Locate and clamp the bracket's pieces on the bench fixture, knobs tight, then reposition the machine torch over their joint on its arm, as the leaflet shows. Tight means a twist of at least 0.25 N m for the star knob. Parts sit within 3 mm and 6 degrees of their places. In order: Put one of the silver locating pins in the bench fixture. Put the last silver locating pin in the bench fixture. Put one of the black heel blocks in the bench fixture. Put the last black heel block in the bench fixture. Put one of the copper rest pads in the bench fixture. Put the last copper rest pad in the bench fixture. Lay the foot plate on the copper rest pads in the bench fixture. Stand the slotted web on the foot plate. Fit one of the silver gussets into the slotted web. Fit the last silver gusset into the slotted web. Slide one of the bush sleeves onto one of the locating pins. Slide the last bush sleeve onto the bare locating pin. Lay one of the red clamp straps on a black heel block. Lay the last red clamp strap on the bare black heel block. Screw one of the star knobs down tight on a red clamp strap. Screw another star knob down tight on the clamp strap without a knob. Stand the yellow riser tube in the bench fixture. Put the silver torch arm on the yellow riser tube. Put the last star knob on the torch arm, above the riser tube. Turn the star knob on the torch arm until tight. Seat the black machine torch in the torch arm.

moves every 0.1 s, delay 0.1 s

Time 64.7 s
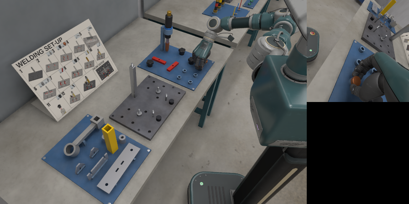C549 R566709495500600500438500421016t515530624i524561626m506563626r490540563l479539557e640630474

hold
Rr500500497
Rr500501497l500500498
R500495499
R500488499
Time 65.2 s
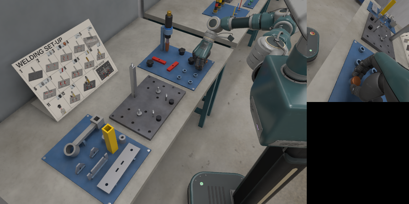C549 R565709495500600500438499421016t515530624i524560626m506562626r490541559l479540553e640630474

R500481498r500501498l500501498
R499478498500501499500
R492478493500502499500e502497499
R481479485500504500500r499501499l500501499e499498501
R469482474500506500500t502516495i499493497m499491496e496498503
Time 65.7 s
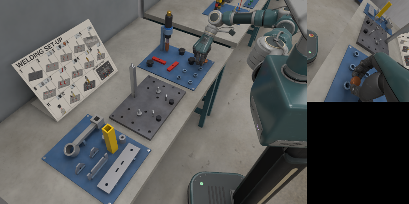C549 R564699493500600500437500423016t515530624i524560626m506562626r490542557l479541551e642628473

R461487465500507500500t502518494i498492497m499490496r500501499
R457491461500508500500t502520493i498491496m499489495
R458493461500508500500
R459494461500508500500
R459495460500509501500
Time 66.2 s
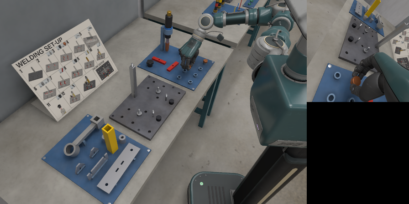C549 R543694475501600500427501432015t516531624i523560625m505562626r490543556l478541551e637626477

R459497459500509501500e471497514
R459498459500508501500e466498515
R458501459500508501500e458496516
R459506460500508500500e453496515
R460510462500509500500
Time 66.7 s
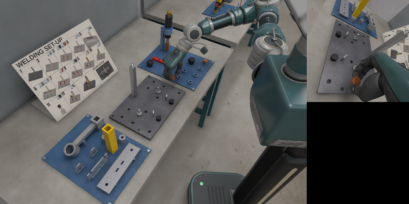C549 R522693455501600500417500444015t516531624i523560625m505562626r490543556l478541551e619623485

R461514465500508501500
R469519472500507501500
R481521483500505500500
R492519493
R499512498501501501500t500519494
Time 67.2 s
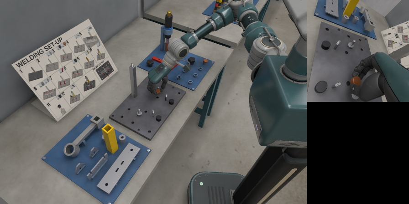C549 R506702441501600499412501453015t516531624i523560625m505562626r490543556l478541551e594623489

R502506499t500516495i499492498m501491496
Rt499513496i499494498m501492497
R500500499
hold
hold
